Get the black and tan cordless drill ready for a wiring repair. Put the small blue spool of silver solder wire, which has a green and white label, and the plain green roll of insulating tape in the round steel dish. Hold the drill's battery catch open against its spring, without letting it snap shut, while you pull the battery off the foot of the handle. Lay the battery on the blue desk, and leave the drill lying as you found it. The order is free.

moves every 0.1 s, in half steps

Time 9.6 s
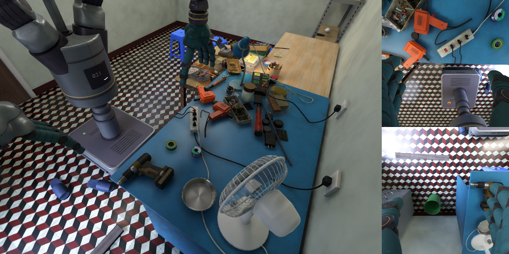C548 R392621316500600500553500585202t500381732i537616735m500616735r463616735e323484389 L510628469499600501446500416202t500620732i537383734m500383734r463383734e442481534

R499496503 L499496503
Ri500504499r500504499
Ri500517493r500517493
Ri500527487r500527487
Ri500536478r500536478
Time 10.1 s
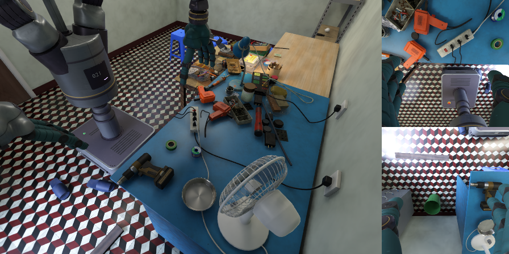C548 R392621316500600500553500585202t500381732i537638725m500616735r463638725e323484389 L510628468499600501446500416202t500620732i537383734m500383734r463383734e442481534

hold
Ri500518487r500518487
Ri500510492r500510492
Ri500506495r500506495
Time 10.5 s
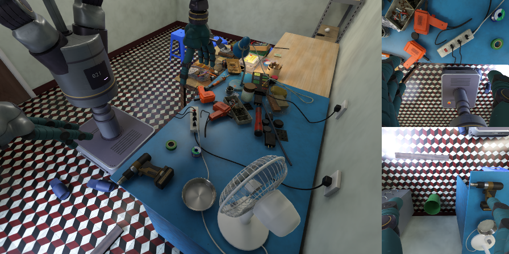C548 R392621316500600500553500585202t500380732i537662708m500616735r463662708e323484389 L510628468499600501446500416202t500620732i537383734m500383734r463383734e442481534

Rt500501500
R498496504500512500500t500506500m500494500 L509502511
R498496504500532500500t500511500m500489500 L524508522
R499494503500556500500t500511500m500489500 L543514536
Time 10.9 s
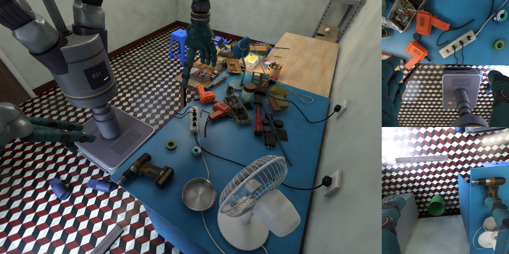C548 R392621316500600500562499579195t500387732i537664707m500610735r463664707e323483390 L513629470500600501446501416202t500620732i537383734m500383734r463383734e443482534

R501494504500578500500t500510499m500489499 L554520546
R501494504498592501500t500507500m500489500 L563522552
R499496503500596500500t500506500m500489500 L566522552
R499494503500594500500t500506500m500488500 L563522552
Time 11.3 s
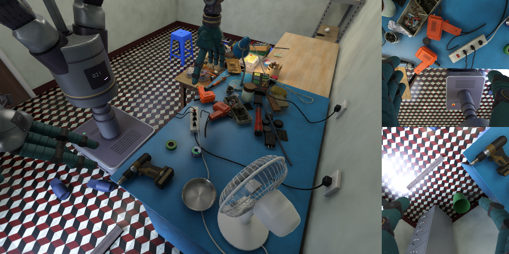C548 R392621316500600500596500526170t500397732i537664707m500595735r463664707e327481392 L525633479499600501446500416202t500620732i537383734m500383734r463383734e449488537

R497496502500594500500t500507500m500489500 L559520549
R499496506501594502500t500508500m500489500 L549516542
R498496504501594502500t500508500m500488500 L536510529
R499494503500592500500t500508499m500488500 L520504516
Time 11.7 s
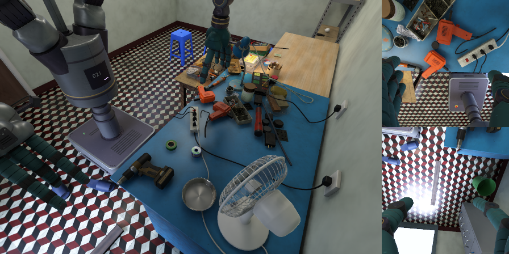C548 R392621316500600500586500449144t500407733i537664707m500579735r463664707e332480395 L537638487498600500446499416202t500620732i537383734m500383734r463383734e455494539

R498496501500592500500t500509499m500488500
R499496503502592499500t500509500m500488500
R499496503502592499500t500509500m500488500
R499496503500592500500t500510500m500488500
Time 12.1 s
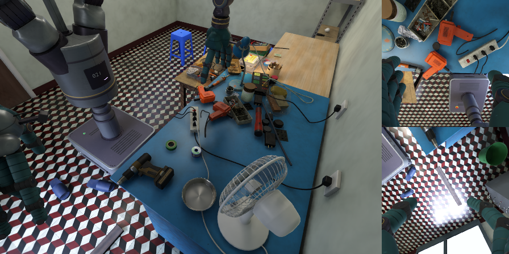C548 R392621316500600500542500409122t500416732i537664707m500566735r463664707e337479398 L537638487499600501446500416202t500620732i537383734m500383734r463383734e455495539

R499496503500594500500t500511500m500488500
R499496503500584500500t500511500m500488500
R498496504500568500500t500510500m500490500 L498498504
R510502515497546499500t500510500m500495500
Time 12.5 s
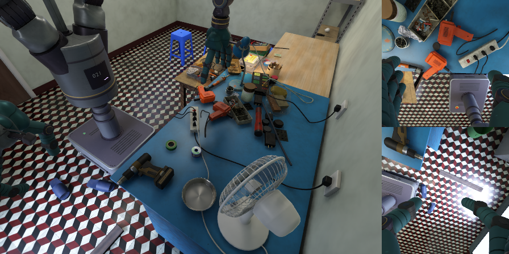C548 R392621316500600500476500403093t500429732i537664707m500551735r463664707e342479400 L537638487499600501446500416202t500620732i537383734m500383734r463383734e455494539

R525512534494526499500t500511500m500497500
R547522556490518499500t500512500 L499496503
R560530573486520497500t500512500
R569534582486522497500t500511500
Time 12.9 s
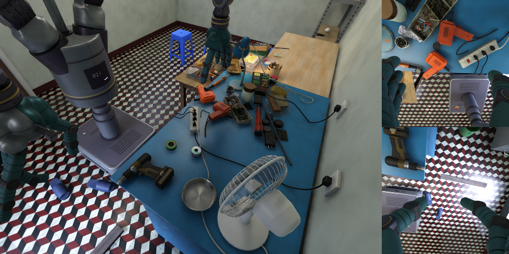C548 R402627327501600494459495409078t500443732i537664706m500549735r463664706e347475407 L537638487499600501446500416202t500620732i537383734m500383734r463383734e455494539

R571538585487524494500t500505499i500497503m500490498r500497503
R571538582487524494500t500502500i500501500m500499500r500501500
R569540582487524494500t500504499i500500501m500497499r500500501
R569540582487524494500t500503500i500501499m500504501r500501499
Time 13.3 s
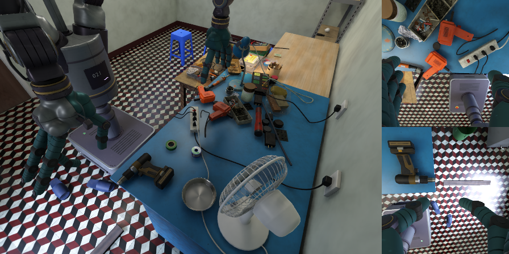C548 R417636343503599484443488419069t500448732i537663707m500545734r463663707e360473419 L537638487499600501446500416202t500620732i537383734m500383734r463383734e455494539

R569542582488526493500t500502500
R569544582487524492500
R566546581487524492500
R566548581487524492500m500501500
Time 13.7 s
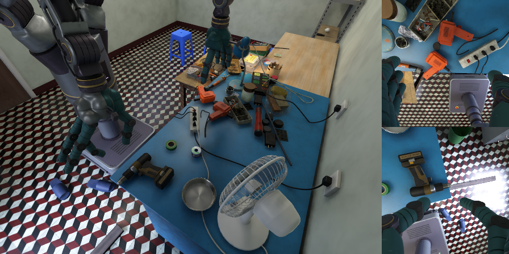C548 R430645356504597476429486431070t500449732i537664707m500547735r463664707e377477435 L537638488499600501446500416202t500620732i537383734m500383734r463383734e455494539

R568548580488524489500
R566550578488522489500
R565550577488522489500
R566550578488522489500 L497496499
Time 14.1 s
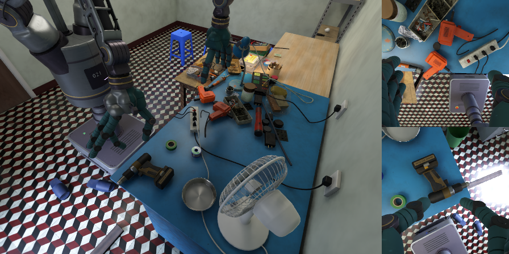C548 R446657374506594467415487448071t500449732i537664707m500548735r463664707e395486455 L537638488499600501446500416202t500620732i537383734m500383734r463383734e455494539

R565552577488522489500
R565554577487520487500
R564554575487520487500
R564554575488520486500
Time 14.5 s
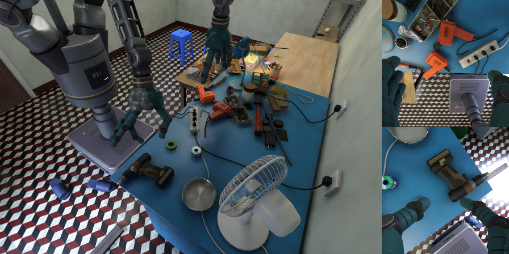C548 R461668389506591458407490465071t500449732i537664707m500548735r463664707e409501480 L537638488499600500446500416202t500620732i537383734m500383734r463383734e455494539

R561556574488520486500
R560558573487518484500e532608616
R559556571487518484500
R550546558491514487500
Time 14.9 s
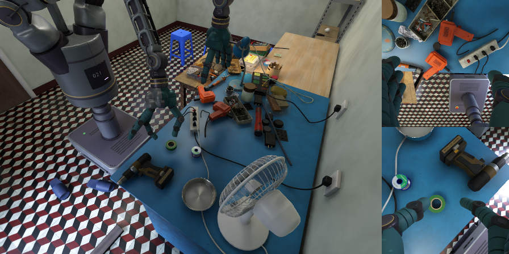C548 R474680403507586450402497480071t500449732i537664707m500548735r463664707e416522504 L537638488499600500446500416202t500620732i537383734m500383734r463383734e455494539

R537534545493510490500
R521518524496504493500
L496496498
hold
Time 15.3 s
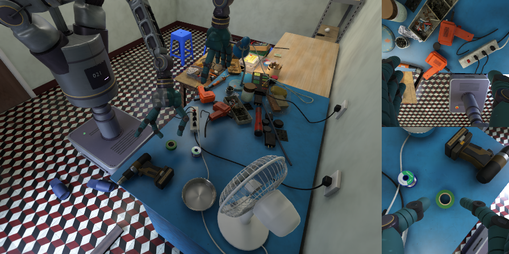C548 R478684407508585447401499485071t500449732i537664707m500548735r463664707e416533514 L537638488499600501446500416202t500620732i537383734m500383734r463383734e455494539

hold
hold
R498496501
hold
R497492499 L494492499
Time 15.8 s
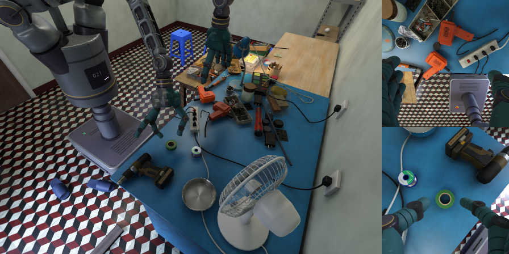C548 R478684407509585448401500483071t500449732i537664707m500548735r463664707e416532514 L537638488499600501446500416202t500620732i537383734m500383734r463383734e455494539

hold
hold
hold
hold
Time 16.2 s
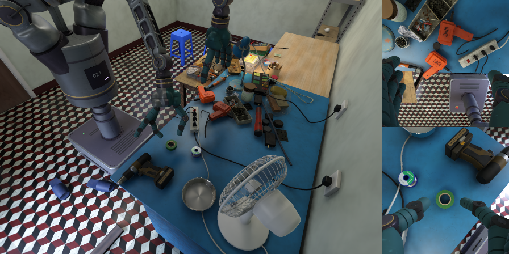C548 R478683407509585448401500483071t500449732i537664707m500548735r463664707e416532514 L537638487499600501446500416202t500620732i537383734m500383734r463383734e454494539

R498518497500506500500
R498538494500512500500
R500552493500514500500
R501550494499508498500
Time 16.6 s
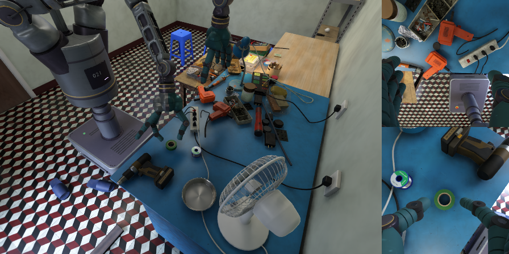C548 R478691406504585447400499491071t500449732i537664707m500548735r463664707e418540514 L537638488499600501446500416202t500620732i537383734m500383734r463383734e454494539

R498542497499504498500e509562503
R496536498e505548504
R497528499e504536499
R497522499e506528494
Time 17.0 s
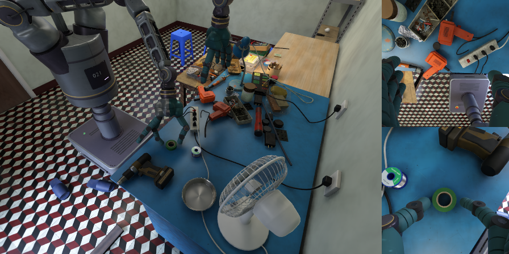C548 R478699406503585447400499493071t500449732i537664707m500548735r463664707e419550515 L537638488499600501446500416202t500620732i537383734m500383734r463383734e454494539

R497512499e502516496
hold
hold
hold
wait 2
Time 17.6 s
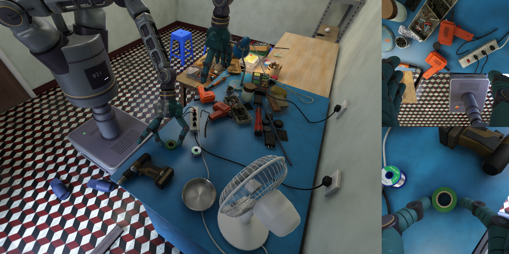C548 R478700406504585447400500492071t500449732i537664707m500548735r463664707e420551514 L537638488499600501446500416202t500620732i537383734m500383734r463383734e454494539

Rt500504500m500495500
hold
Rt500504500m500495500
Rt500504500m500495500
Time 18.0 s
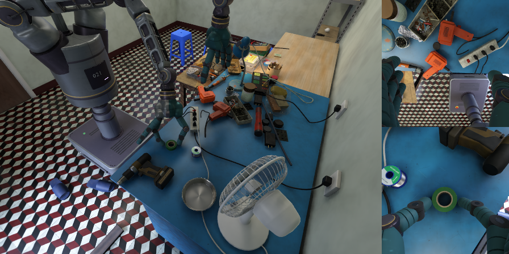C548 R478700406504585447400500492063t500452732i537664707m500543735r463664707e420551514 L537638488499600501446500416202t500620732i537383734m500383734r463383734e454494539

R497498499t500504500m500495500
Rt500504500m500495500
Rt500504500m500495500
Rt500502500i500499501m500497499r500499501
Rt500505499i500494505m500492498r500494505
Rt500508498i500490508m500487496r500490508
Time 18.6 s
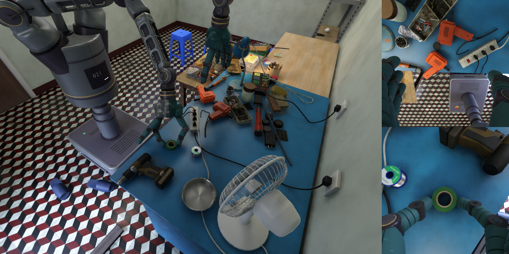C548 R478700406504585447400500492057t500454732i537663708m500539735r463663708e420551514 L537638488499600501446500416202t500620732i537383734m500383734r463383734e454494539

Rt500509498i500490508r500490508
Rt500510498i500490508m500487497r500490508
Ri500490507r500490507
Ri500489507r500489507
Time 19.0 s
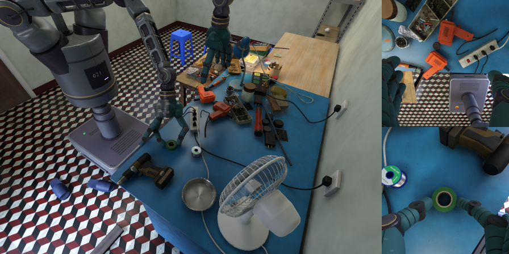C548 R478700406505585447400500492055t500455732i537651717m500538734r463651717e420551514 L537638488499600501446500416202t500620732i537383734m500383734r463383734e454494539

Ri500489507r500489507
R497486499i500489507r500489507
R497462499i500489506r500489506
R501438497i500489506r500489506
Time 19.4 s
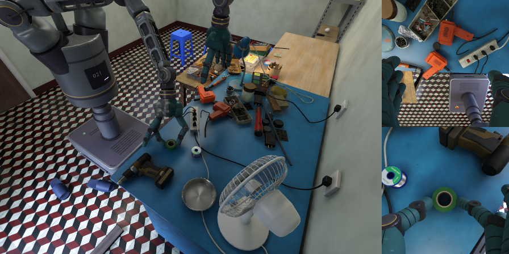C548 R478699406504585447400500492055t500455732i537637726m500538735r463638726e419549515 L537638488499600501446500416202t500620732i537383734m500383734r463383734e454494539

R498426494i500491504r500491505
R507426481501496502500i500492504r500492504
R517434460501490502500
R529448435503486501500
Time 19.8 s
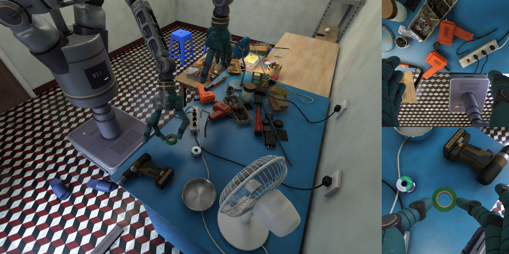C548 R480684402506585447401500488055t500455732i537625732m500538735r463625732e418537512 L537638488499600501446500416202t500620732i537383734m500383734r463383734e454494539

R538468417503482501500
R544480408503480501500 L496496498
R543486406503478501500
R543488409503478498500
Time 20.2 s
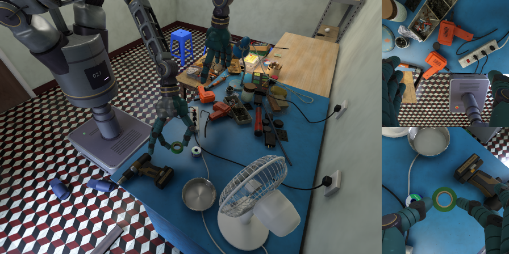C548 R489679385511586450403498475055t500455732i537624733m500538735r463625732e421532492 L537638487499600501446500416202t500620732i537383734m500383734r463383734e454494539

R543490409502478496500
R544494408501478494500
R544496408501476494500 L498496501
R545498405501476494500
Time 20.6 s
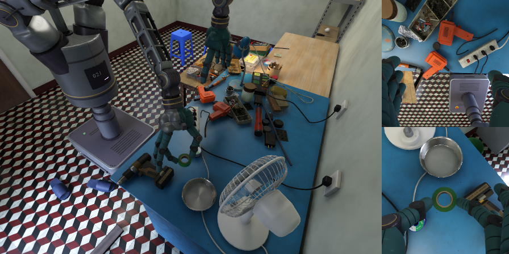C548 R498679366519586453408498460055t500455732i537624733m500538735r463625732e421532469 L537638487499600501446500416202t500620732i537383734m500383734r463383734e454494539

R544500408501476494500
R544504408499478496500
R544504408498478494500
R544506411500476493500
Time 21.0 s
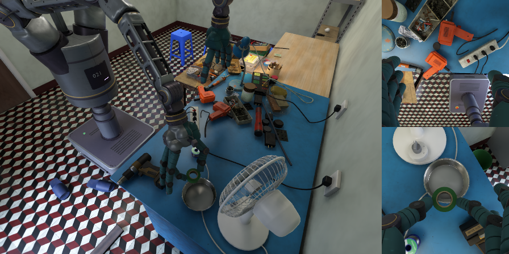C548 R507680349525586456415498448055t500455732i537624733m500538735r463625732e419538447 L537638488500600501446500416202t500620732i537383734m500383734r463383734e454494539

R542508412500476493500
R537506422500480493500
R529504442500484493500
R517500465497490492500
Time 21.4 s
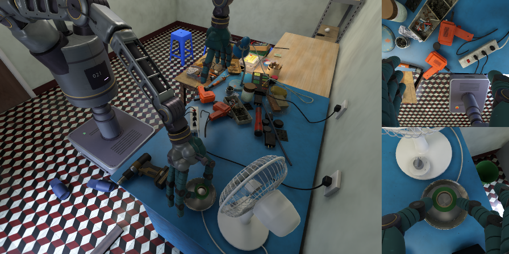C548 R516682331532586460424498435055t500455732i537624733m500538735r463625732e414549428 L537638487500600501446500416202t500620732i537383734m500383734r463383734e454494540

hold
R501496502
hold
hold
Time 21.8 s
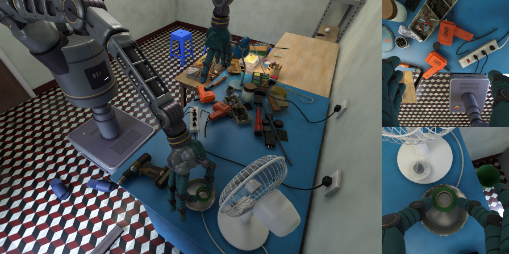C548 R517682329535585460425500434055t500455732i537624733m500538735r463625732e413549426 L537638487499600501446500416202t500620732i537383734m500383734r463383734e454494539

L497496499
hold
R498500504
hold
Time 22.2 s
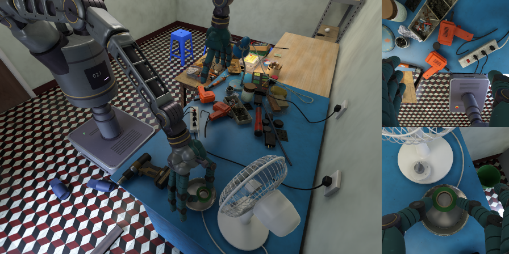C548 R517683329535585460425500434055t500455732i537624733m500538735r463625732e413549426 L537638487499600501446500416202t500620732i537383734m500383734r463383734e454494539

hold
hold
hold
R501510494
R503526491
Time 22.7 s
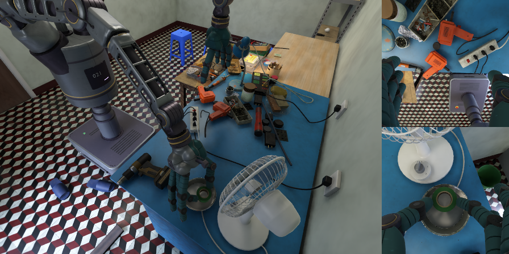C548 R517683329535585460425500434055t500455732i537624733m500538735r463625732e413551426 L537637487499600501446500416202t500620732i537383734m500383734r463383734e454494539

R502538492
R501536497
R498528501
R497522502
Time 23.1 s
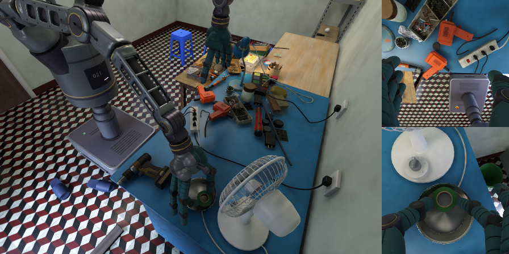C548 R518691328534585460425500434055t500455732i537624733m500538735r463625732e413560424 L537638487499600501446500416202t500620732i537383734m500383734r463383734e454494539

R498516501
R497514502
hold
R497498499
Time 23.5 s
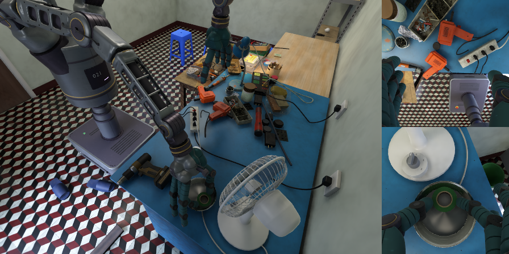C548 R518695328535585460425500434055t500455732i537624733m500538735r463625732e413563424 L537638487499600501446500416202t500620732i537383734m500383734r463383734e454494539

R497496499
hold
hold
hold
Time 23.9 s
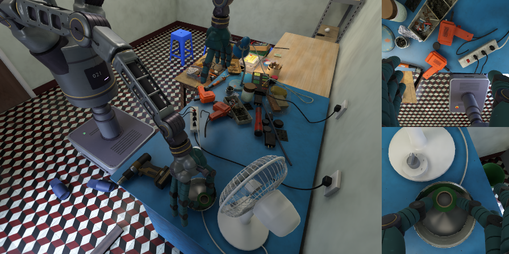C548 R518695328535585460425500434055t500455732i537624733m500538735r463625732e413563424 L537638487499600501446500416202t500620732i537383734m500383734r463383734e454494539

Rt500507498m500490497
R496496501t500502499m500497499
Rt500499500m500501500
Rt500498500m500501500
Rt500498500m500501500
Rt500497500m500502500
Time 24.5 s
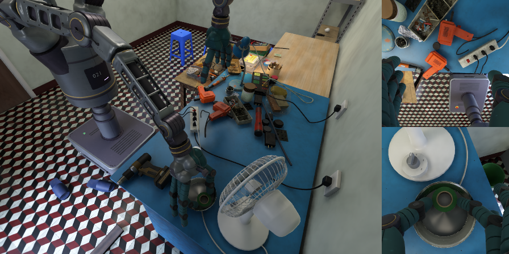C548 R518695328535585460425500434058t500454731i537624733m500540735r463625732e413563424 L537638487499600501446500416202t500620732i537383734m500383734r463383734e454494539

Rt500496500m500503500
Rm500503500
R496496501t500497500m500503500
R493494504
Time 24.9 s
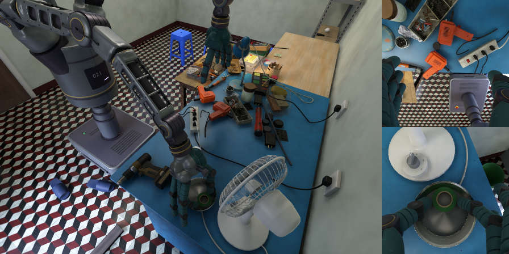C548 R518695328535585460425500434062t500451731i537624733m500542735r463625732e413563424 L537638487499600501446500416202t500620732i537383734m500383734r463383734e454494539

R490490507t500497501m500503500
R489482509
R489474509t500500501i500507497m500502500r500507497
R490462507t500503500i500522488r500522488
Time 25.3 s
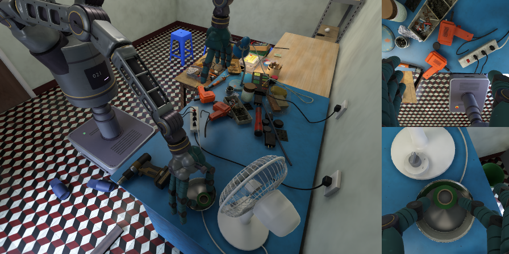C548 R517693330536584460425500434068t500449732i537626732m500545735r463626732e414557425 L537638487499600501446500416202t500620732i537383734m500383734r463383734e454494539

R491454504501500502500i500530482r500527484
R496452501i500526483r500526483
R497458499i500517487r500518486
R497474499i500509492r500511491
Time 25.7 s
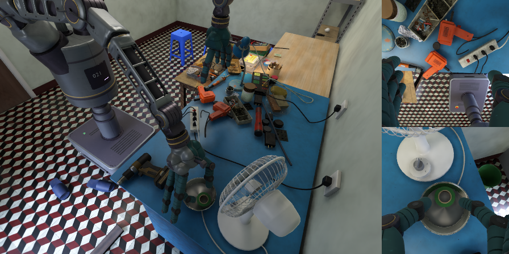C548 R516684330535584460425500434066t500452732i537658712m500545735r463658712e413549426 L537637487499600501446500416202t500620732i537383734m500383734r463383734e454494539

Ri500506495r500506495
Rr500503497
Ri500502498r500501499
Rr500501499
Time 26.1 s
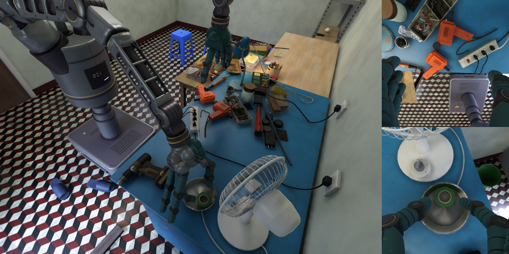C548 R516683330535585460425500434066t500452732i537663707m500545735r463661710e413549426 L537638487499600501446500416202t500620732i537383734m500383734r463383734e454494539

Rr500505495
R494494499r500504496
R493492497r500504496
hold
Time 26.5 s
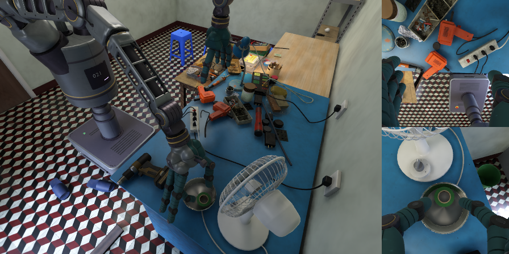C548 R516683330535585460425500434066t500452732i537664707m500545735r463661710e413548426 L537638487499600501446500416202t500620732i537383734m500383734r463383734e454494539

hold
hold
R499476513502502499500t500499500m500501500
R498458530503506501500
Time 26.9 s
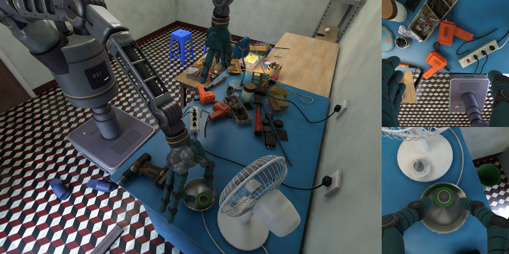C548 R516682331535585460425500434066t500452732i537664707m500545735r463661710e413547427 L537638487499600501446500416202t500620732i537383734m500383734r463383734e454494539

R499452563507514503500
R495464590509522506500 L497496502
R495478604509528506500e528490585
R493484605509528506500e528500589
